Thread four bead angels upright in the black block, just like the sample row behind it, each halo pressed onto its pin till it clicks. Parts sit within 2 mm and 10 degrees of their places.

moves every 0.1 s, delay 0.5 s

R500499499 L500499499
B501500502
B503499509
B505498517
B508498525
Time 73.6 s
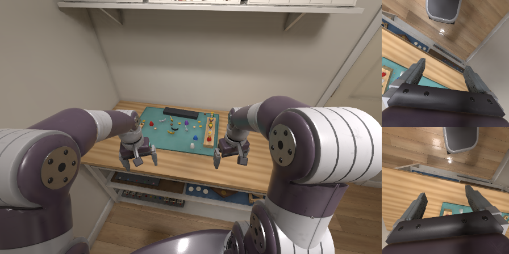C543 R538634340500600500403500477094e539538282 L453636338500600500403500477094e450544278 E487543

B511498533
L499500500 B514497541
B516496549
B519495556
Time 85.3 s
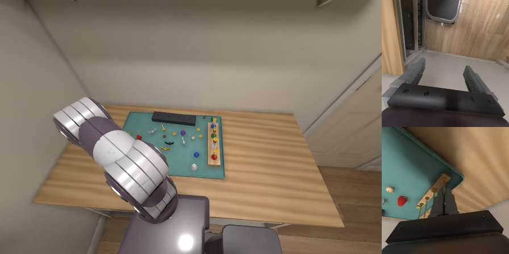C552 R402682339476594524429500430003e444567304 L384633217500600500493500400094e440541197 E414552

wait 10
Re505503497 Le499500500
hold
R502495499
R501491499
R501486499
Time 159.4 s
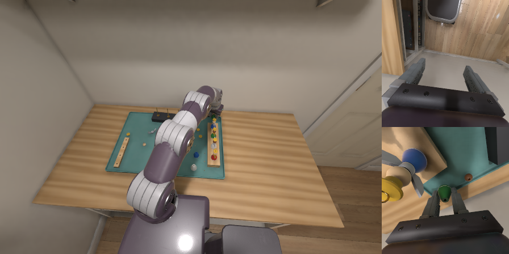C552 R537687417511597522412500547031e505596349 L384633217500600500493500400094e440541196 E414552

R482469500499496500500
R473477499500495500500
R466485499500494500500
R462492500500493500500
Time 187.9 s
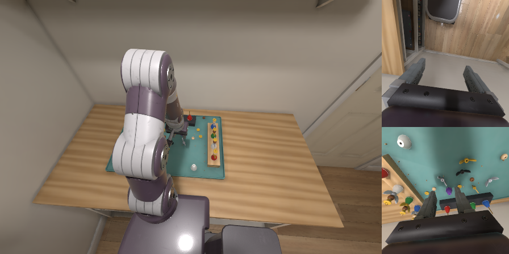C552 R488666360504597525402500518045e481547317 L384633217500600500493500400094e440542197 E414552

R520516474500511500500 Le500499500
R515521480500508500500e516516507 Le498497500
R510522487499506499500
R505522492499504499500
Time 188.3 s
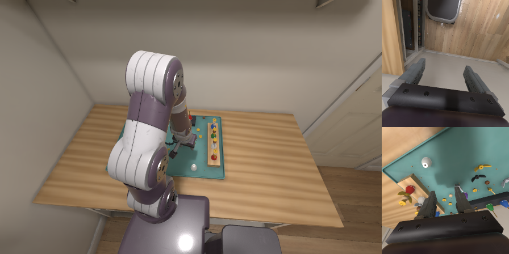C552 R499668345509597523407500536045e486546312 L384633217500600500493500400094e440542197 E414552

R502519495
R501516497
R501512499
R500508499
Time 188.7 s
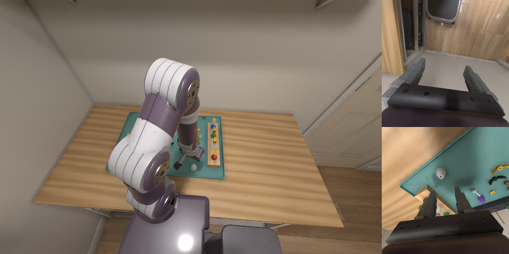C552 R505676337511597521412500548045e493552315 L384633217500600500493500400094e440541197 E414552

R499503499
hold
R500499499
hold
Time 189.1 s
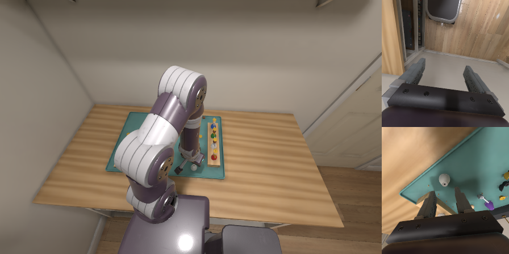C552 R506684336512597520413500549045e497559320 L384633217500600500493500400094e440541197 E414552

hold
hold
R499500499
hold
hold
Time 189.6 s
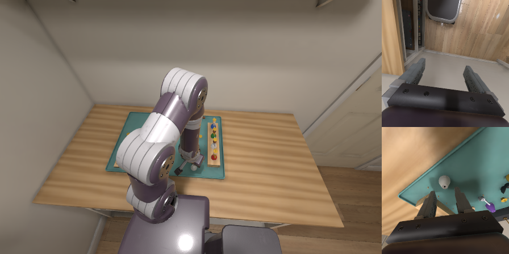C552 R506685336512597521413500549045e497559321 L384633217500600500493500400094e440541197 E414552

hold
R500501499
R500503499
R500504500
R500504500
R499504499
R499504499
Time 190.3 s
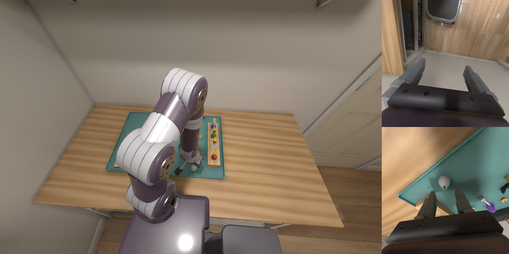C552 R505685336512597521413500549045e497560321 L384633217500600500493500400094e440541197 E414552

R500504499
R500504499
R500504499
R500504499
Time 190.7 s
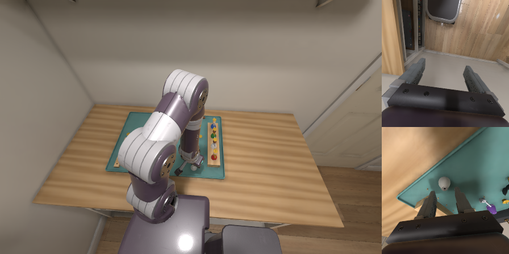C552 R505687336512597520413500549045e498562323 L384633217500600500493500400094e440541197 E414552

R500504499
R500504499
R500504499
R500504499
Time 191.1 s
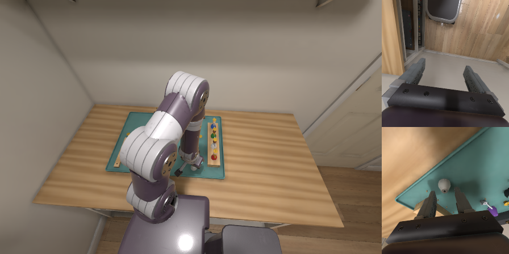C552 R505690336512597520413500549045e499564325 L384633217500600500493500400094e440541197 E414552

R499504499
R499504499
R500504499
R500504499
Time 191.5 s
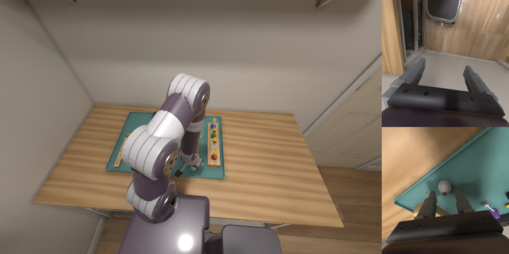C552 R505692336512597520413500549045e500567326 L384633217500600500493500400094e440541197 E414552

R500504500
R500504500
R500503499
R500501499
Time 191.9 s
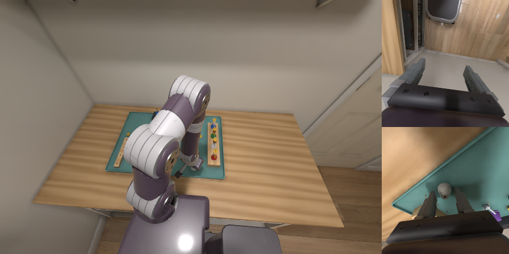C552 R505694336512597520413500549045e500569327 L384633217500600500493500400094e440541197 E414552

hold
hold
R500500499500500500497
hold
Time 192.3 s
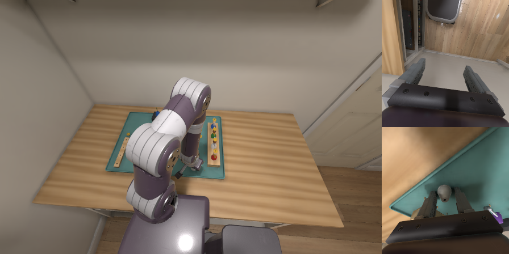C552 R505696336512597521413500549045e501571328 L384633217500600500493500400094e440541197 E414552

R500500499500500500497
R500499499
R500499499500500500497
hold
R500499500500500500497
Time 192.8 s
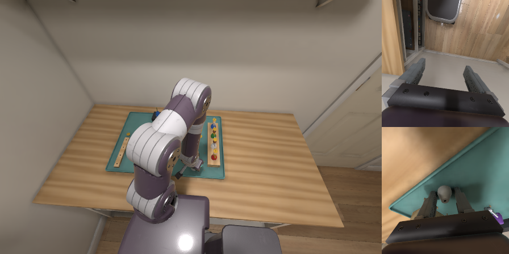C552 R505696336512597521413500549042e501571328 L384633217500600500493500400094e440541197 E414552

hold
R500499499500500500497
hold
R500500499500500500497
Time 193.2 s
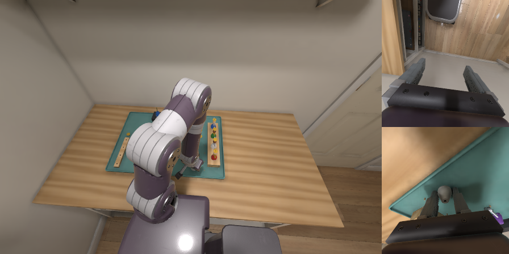C552 R505696336511597521413500549037e501571328 L384633217500600500493500400094e440541197 E414552

hold
hold
hold
hold
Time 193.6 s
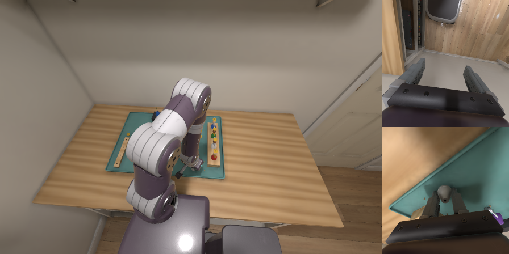C552 R505696336511597520413500549031e501571328 L384633217500600500493500400094e440541197 E414552

R500495499
R500490499
R500487499
R499484499
R500480499
R500477499
R500474499
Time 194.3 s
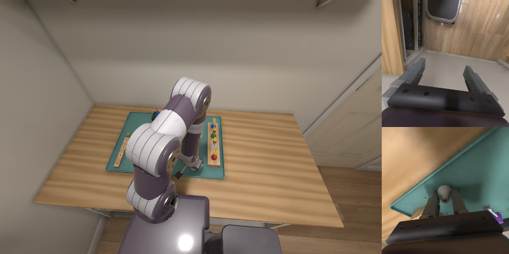C552 R505694336511597520413500549031e500569327 L384633217500600500493500400094e440541197 E414552

R501470500
R500467502500499500500
R498466505500498500500
R496469512500496500500
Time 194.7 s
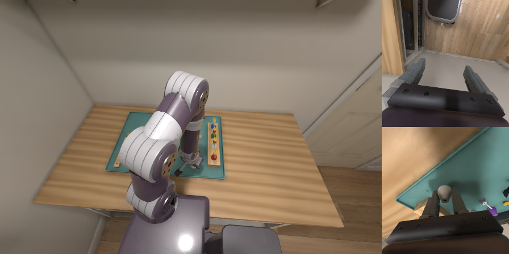C552 R505686336512597520413500549031e497560322 L384633217500600500493500400094e440541197 E414552

R494472518500494500500e488481492 Le500501500
R493478525500493500500
R491485532500492501500
R489490536500491501500
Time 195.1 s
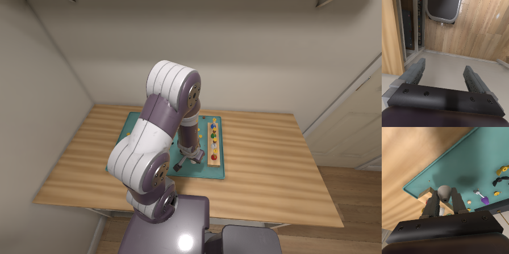C552 R505672337511597521412500547031e490548310 L384633217500600500493500400094e440541197 E414552

R488495538501491500500
R488498538501491500500
R488500537501492500500
R488500537501493500500
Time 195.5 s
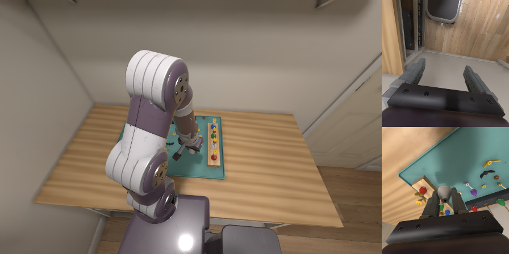C552 R502663347509597522408500538031e486543309 L384634217500600500493500400094e440542197 E414552

R489499538501494501500
R488499538501494501500
R488500537501495500500
R489500537501496500500
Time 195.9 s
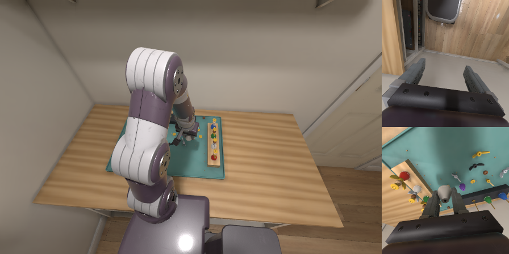C552 R497662364506597523403500526031e484546316 L384634217500600500493500400094e440542197 E414552

R489499537
R489499537
R488500537
R488499537
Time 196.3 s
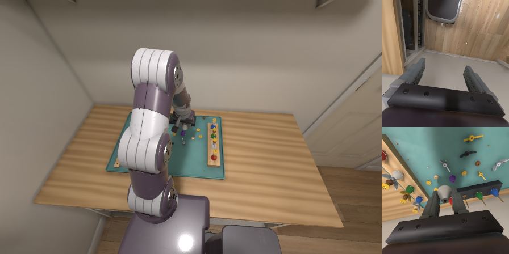C552 R492662381504597523402500517031e482551326 L384633217500600500493500400094e440542197 E414552

R490499535
R492499531
R493500527501499500500
R494503522501498500500
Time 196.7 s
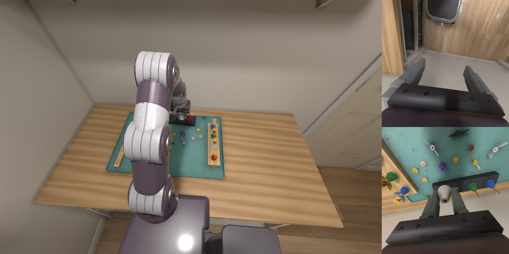C552 R487662397504597523401500516031e480557335 L384634217500600500493500400094e440542196 E414552

R495508517
R497511511
R499512506
R499510502
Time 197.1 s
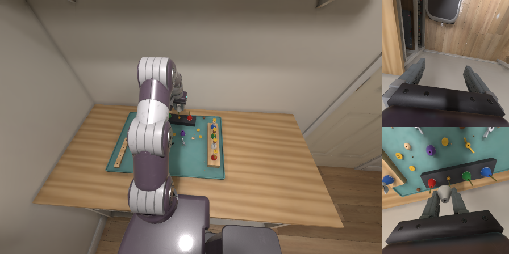C552 R483662411504597523401500515031e478564342 L384634217500600500493500400094e440542196 E414552

R500507500
R500504499
hold
hold
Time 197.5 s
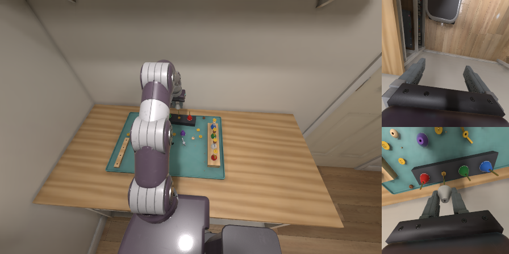C552 R481667417503597523401500514031e477570347 L384634217500600500493500400094e440542196 E414552

hold
R501499499
R501500498
R501500498
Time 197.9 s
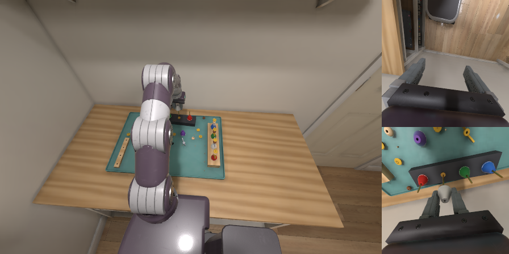C552 R481669417503597524401500514031e477572347 L384634217500600500493500400094e440542196 E414552

R501501498
R501501498
R501502498
R501502499
R501502499
R501503499
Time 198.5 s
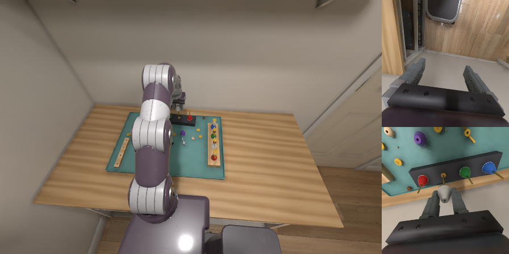C552 R481670417503597524401500514031e477572347 L384634217500600500493500400094e440542196 E414552

R500504499
R500504499
R500504499
R500504499
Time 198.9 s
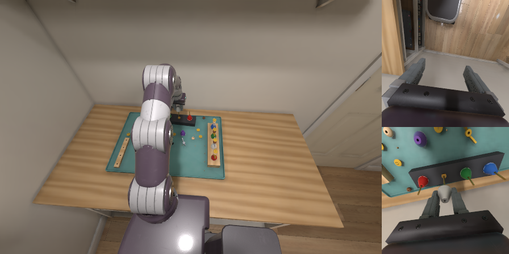C552 R482671417503597524401500514031e477572348 L384634217500600500493500400094e440542196 E414552

R500504499
R500505499
R501505499
R501504499
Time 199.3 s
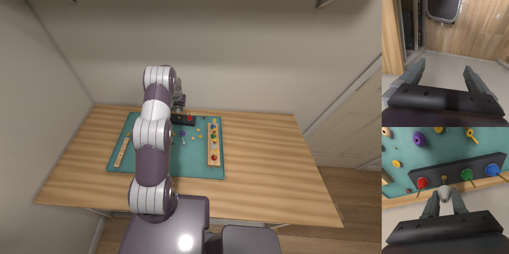C552 R482673417503597524401500514031e477574349 L384634217500600500493500400094e440542196 E414552

R500504499
R500504499
R500504499
R500504499
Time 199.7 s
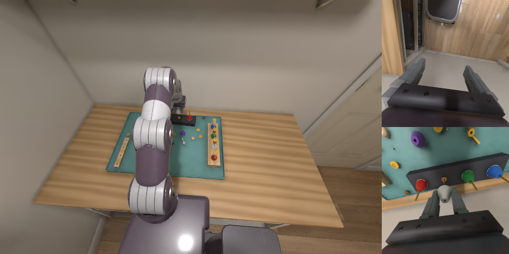C552 R482676417503597524401500514031e477576349 L384634217500600500493500400094e440542196 E414552

R500505499
R500505499
R500505499
R500504499
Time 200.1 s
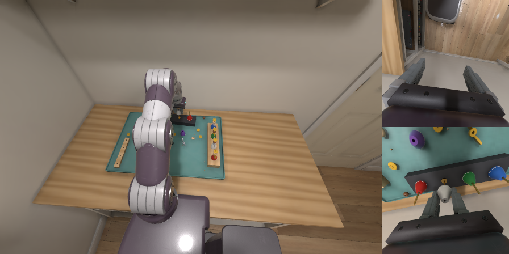C552 R482678417503597524401500514031e477577350 L384634217500600500493500400094e440542196 E414552

R501504499
R501504499
R500504499
R500504499
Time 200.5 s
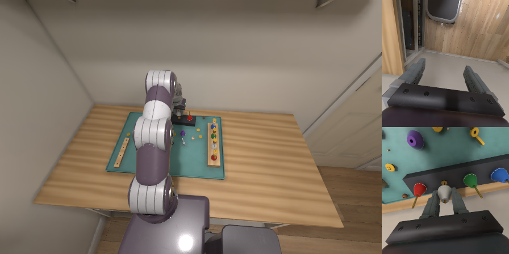C552 R481681417503597524401500514031e477579351 L384634217500600500493500400094e440542196 E414552

R500505498
R500505498
R500504499
R501504500
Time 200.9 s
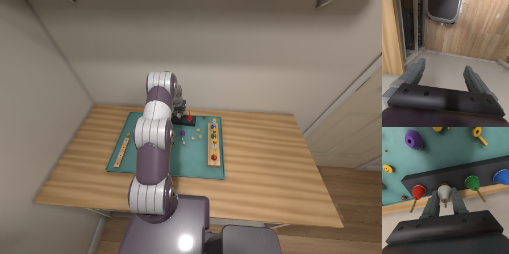C552 R482683417503597524401500514031e477580352 L384634217500600500493500400094e440542196 E414552

R501504499
R500504499
R500503499
R500502499
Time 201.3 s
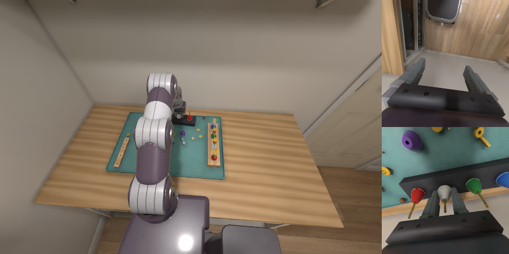C552 R481686416503597524401500514031e477582352 L384634217500600500493500400094e440542196 E414552

R500501499
R500502499
R500499499
hold
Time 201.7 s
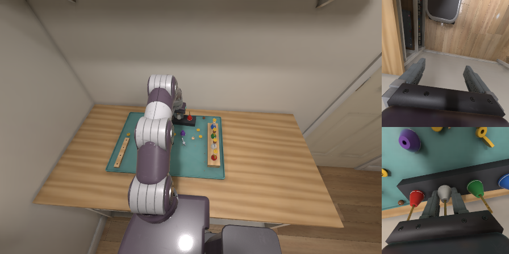C552 R482688417503597524401500514031e478584353 L384634217500600500493500400094e440542196 E414552

hold
hold
hold
hold
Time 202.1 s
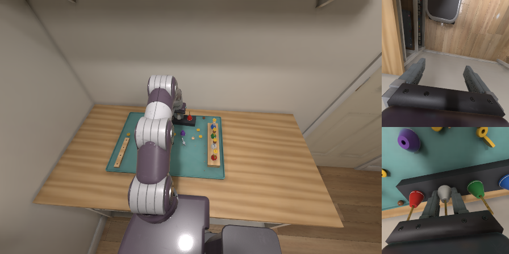C552 R481688417503597524401500514031e477584353 L384634217500600500493500400094e440542197 E414552

R501499499500500500513
hold
hold
hold
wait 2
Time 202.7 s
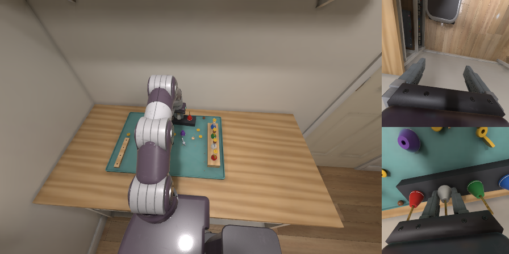C552 R482688417503597524401500514040e478584353 L384634217500600500493500400094e440542196 E414552

R500493499
R500487498
R500482498
R500479499
R500476500
R501473500
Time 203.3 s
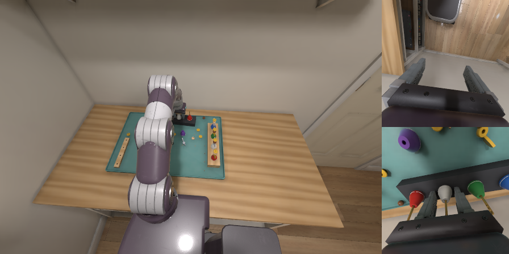C552 R482687417503597524401500514044e478583353 L384634217500600500493500400094e440542196 E414552

R501470499
R501468497500501500505
R502469491500506500500
R503474485499512501503
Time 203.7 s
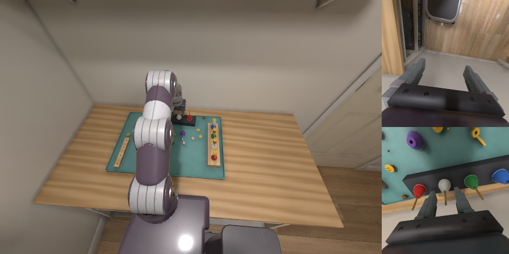C552 R482679417503597524401500514044e477577350 L384634217500600500493500400094e440542196 E414552

R504486478499515501500
R505497473499516500503
R505502474499517500500
R505503476499517500503
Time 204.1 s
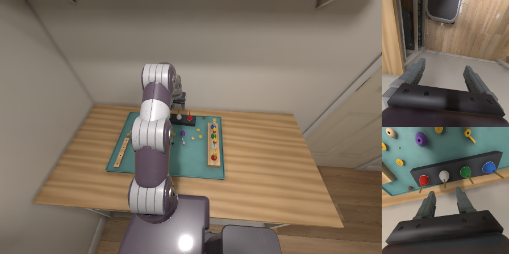C552 R482665415504597524402500518049e477568345 L384634217500600500493500400094e440542196 E414552

R506504476499516500500
R506504477499516501503
R506504477499516501500
R506503476499516500503
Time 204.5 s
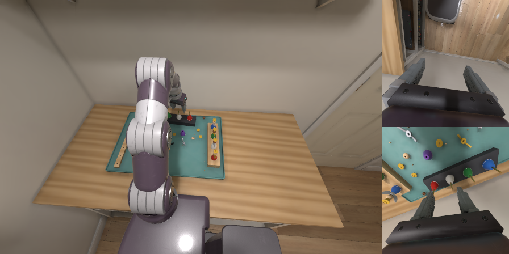C552 R484662405509597522409499541055e477561339 L384634217500600500493500400094e440542196 E414552

R506503476499517500500
R506503476499517500500
R505504476500516500500
R505506476500516500500
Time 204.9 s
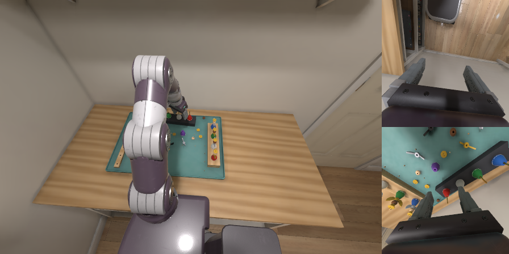C552 R487664395513597518422499563061e477559336 L384634217500600500493500400094e440542196 E414552

R506510475499516500500
R506514475499515501500
R504519480499512501500
R503523484499508500500
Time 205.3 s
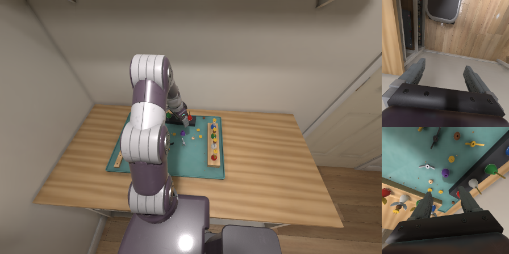C552 R489666385517598514441499580064e477557332 L384634217500600500493500400094e440542196 E414552

R502524490500504500500
R500522494
R499518497
R500515498
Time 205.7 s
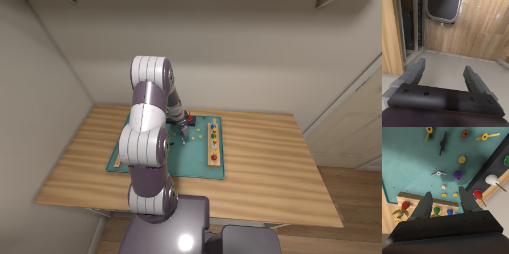C552 R491673375519598509460500592064e478558332 L384634217500600500493500400094e440542197 E414552

R500511499
R500507498
R500503499
hold
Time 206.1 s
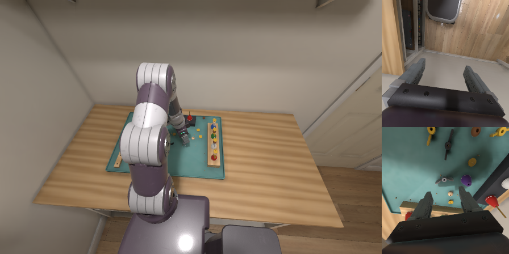C552 R492683372519598508463500593064e478565336 L384634217500600500493500400094e440542196 E414552

hold
R500502499
R500505500
R500508500
